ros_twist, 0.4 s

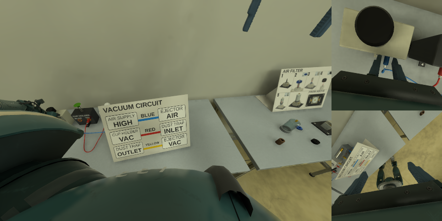R 451 -70 562, 0 0 -100, 0 -100 0, 110. L 222 803 57, 28 16 -95, 50 -86 0, 29. Base. Head 24 46. Camera 103 32 603, 64 28 -72, 40 -92 0

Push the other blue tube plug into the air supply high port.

right_twist: {linear: {x: 0.000, y: 0.000, z: 0.000}, angular: {x: 0.00, y: 0.00, z: 0.00}}
right_gripper: {position: 0.110}
left_twist: {linear: {x: -0.020, y: -0.011, z: 0.032}, angular: {x: 0.00, y: 0.00, z: 0.00}}
left_gripper: {position: 0.030}
cmd_vel: {linear: {x: 0.000, y: 0.000}, angular: {z: 0.000}}
head: {pan: 0.00, tilt: 0.00}
